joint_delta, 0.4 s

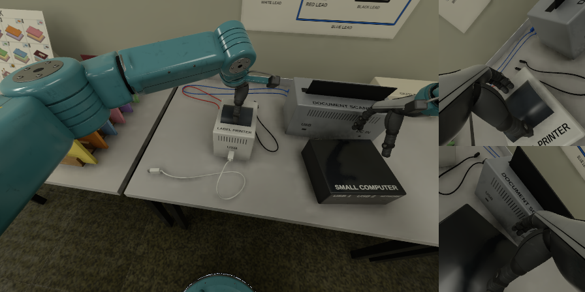R joints 82 78 -66 108 75 -73 31, 503 -406 129, -23 1 -97, 97 -1 -23, 96, tips 15 -12 123, 21 106 124, 4 106 125. L joints 100 3 -85 73 59 -78 61, 606 -55 141, -10 2 -99, -98 19 11, 80, tips 15 1 125, 21 -94 126, 4 -94 126. Torso joints 198. Base. Head 0 52. Camera 191 0 493, 62 0 -79, 0 -100 0

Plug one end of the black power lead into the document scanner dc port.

R500499500499500500499499t500500500i500500500m500500500 L493499497496494507500499t500500500i500501500m500499500
